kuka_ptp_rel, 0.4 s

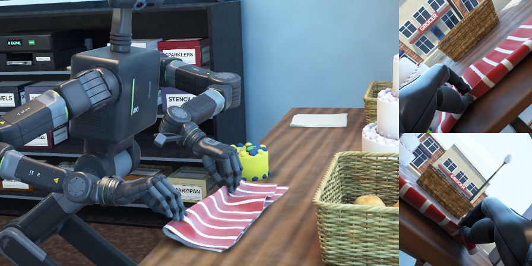R joints -55 57 47 112 43 10 18, 422 -527 849, 76 -6 -65, 65 12 75, 0, tips 15 42 124, 22 52 126, 4 49 126, -13 47 122, -27 49 109. L joints 90 -23 -98 78 -155 85 -86, 456 -280 828, 34 -8 -94, -91 23 -35, 0, tips 17 -39 124, 22 -53 127, 8 -52 126, -13 -47 121, -28 -49 109. Torso joints 187. Camera 900 -1663 1315, -34 91 -23, 94 33 -6

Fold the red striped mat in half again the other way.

R: PTP_REL {A1 4.28, A2 -1.59, A3 -2.06, A4 0.71, A5 0.11, A6 -3.28, A7 -1.77}
R: GRIP(0.5)
L: PTP_REL {A1 -0.66, A2 1.28, A3 -0.73, A4 -0.38, A5 -2.55, A6 -3.04, A7 -0.81}
L: GRIP(0.3)
